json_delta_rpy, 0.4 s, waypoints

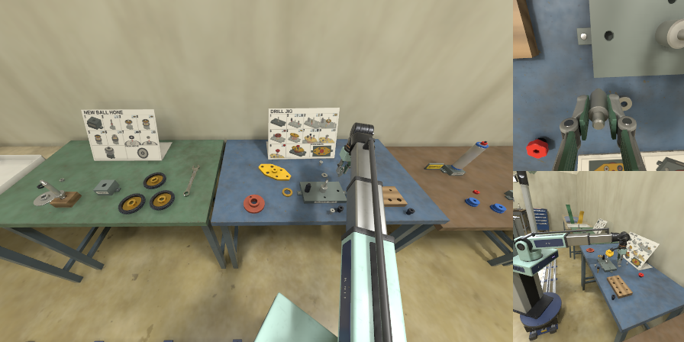R 780 202 97, 0 0 -100, -57 82 0, 21. Base. Camera 22 216 716, 58 40 -71, 56 -83 0

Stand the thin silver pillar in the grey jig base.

{"arm": {"position": {"x": -65.7, "y": -24.2, "z": -10.0}, "rotation": {"roll": 0.0, "pitch": 0.2, "yaw": 0.0}, "grip": 0.12}}
